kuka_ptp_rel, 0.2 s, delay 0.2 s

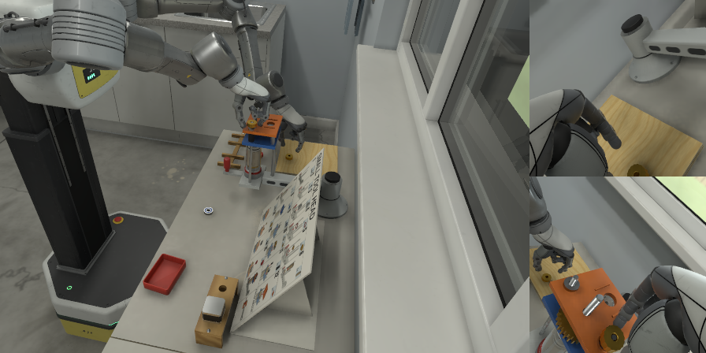R joints 102 55 -106 126 51 -48 85, 596 -50 290, -1 0 -100, 88 47 -1, 18, tips 15 26 134, 16 75 135, 7 47 80, -11 43 71. L joints 78 54 -115 98 24 -28 91, 691 200 71, 0 0 -100, -94 34 0, 28, tips 14 -20 134, 17 -81 135, 7 -47 80, -11 -44 71. Torso joints 728. Base. Camera 779 -954 816, -12 78 -61, 98 19 5

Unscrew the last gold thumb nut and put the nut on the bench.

R: PTP_REL {A1 1.67, A2 -6.73, A3 2.07, A4 -3.49, A5 11.44, A6 -14.23, A7 19.84}
R: GRIP(18.0)
L: PTP_REL {A1 -0.12, A2 -0.07, A3 0.05, A4 -0.09, A5 -0.10, A6 -0.01, A7 0.03}
L: GRIP(27.9)
SET_torso({t1 1.0})
